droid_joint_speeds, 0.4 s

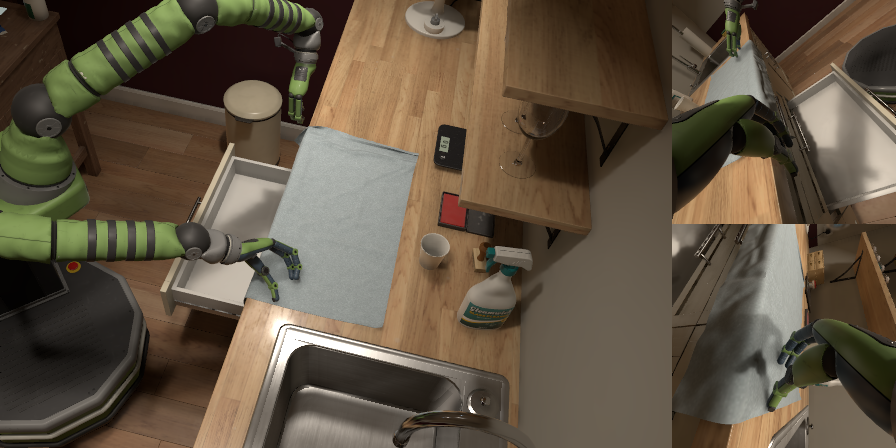R joints -40 98 41 38 -69 16 -47, 580 551 927, 65 30 -70, -37 93 6, 52, tips 15 7 146, 23 74 144, 6 75 144. L joints 87 41 -13 61 35 83 -151, 90 887 919, 0 12 -99, -75 66 8, 24, tips 15 -21 147, 23 -60 144, 6 -60 144. Torso joints 524. Camera 1200 161 2098, -48 40 -79, 54 84 10

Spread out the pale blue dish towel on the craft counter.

[0.00, 0.00, 0.00, -0.01, 0.00, 0.00, -0.01, 0.56, 0.000, 0.000, 0.000, 0.000, 0.000, 0.000, 0.000, 0.000, 0.000, -0.10, -0.40, 0.04, 0.45, 0.10, -0.24, 0.09, 0.79, 0.000, 0.000, 0.000, 0.000, 0.000, 0.000, 0.000, 0.000, 0.000, 0.000]
